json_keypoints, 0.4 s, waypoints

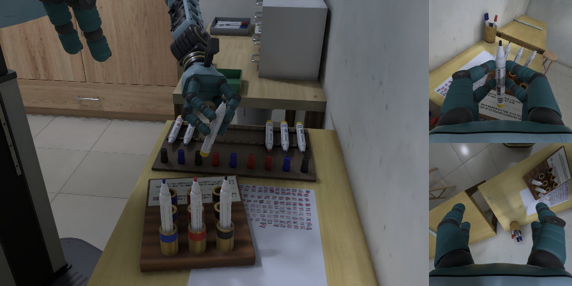R 536 -220 1138, 0 0 -100, 0 100 0, 112, tips 19 -66 131, 19 66 131, -19 66 131, -19 -66 131. L 490 131 920, 69 -64 -33, -62 -76 18, 11, tips 19 13 130, 19 -14 130, -19 -13 131, -19 14 130. Base. Camera 822 -383 1241, -47 72 -51, 84 55 0
{"right": {"points": [536.1, -220.0, 1257.7, 535.9, -285.9, 1137.7, 535.8, -154.2, 1137.6], "thumb": [18.6, -65.9, 131.2], "index": [18.6, 65.7, 131.2], "middle": [-18.6, 65.7, 131.2], "ring": [-18.6, -65.7, 131.2]}, "left": {"points": [407.2, 207.6, 959.6, 480.8, 118.8, 923.1, 500.0, 142.4, 917.5], "thumb": [18.6, 13.3, 130.2], "index": [18.6, -13.8, 130.4], "middle": [-18.6, -13.4, 130.7], "ring": [-18.6, 13.7, 130.4]}, "base": [0.0, 0.0, 0.000]}

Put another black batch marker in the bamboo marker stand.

{"right": {"points": [535.9, -220.9, 1257.5, 535.8, -286.8, 1137.5, 535.7, -155.1, 1137.4]}, "left": {"points": [466.9, 134.5, 910.2, 560.8, 59.2, 912.7, 571.5, 74.9, 906.5], "thumb": [18.6, 4.1, 126.0], "index": [18.6, 0.2, 124.2], "middle": [-18.6, 1.6, 124.4], "ring": [-18.6, -1.4, 123.9]}, "base": [-0.1, 0.0, 0.001]}
